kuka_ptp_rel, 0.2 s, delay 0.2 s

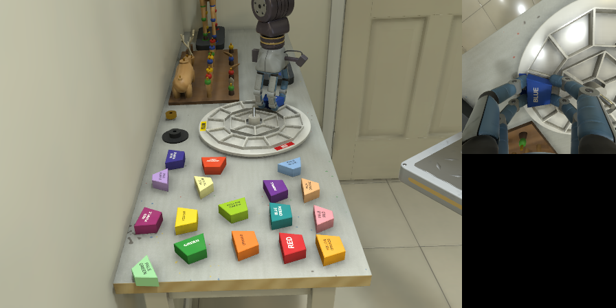R joints -2 60 86 0 33 -118, 849 17 34, 1 0 -100, -49 87 0, 32, tips 18 -23 146, 18 24 146, -18 23 146, -18 -25 147. Torso joints 520. Base. Camera 14 685 550, 71 -45 -54, -56 -83 -5

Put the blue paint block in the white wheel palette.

GRIP(33.5)
SET_thumb({thumb_x 0.0, thumb_y -4.8, thumb_z 0.7})
SET_index({index_x 0.0, index_y 5.6, index_z 1.0})
SET_middle({middle_x 0.0, middle_y 5.5, middle_z 1.0})
SET_ring({ring_x 0.0, ring_y -6.3, ring_z 1.1})
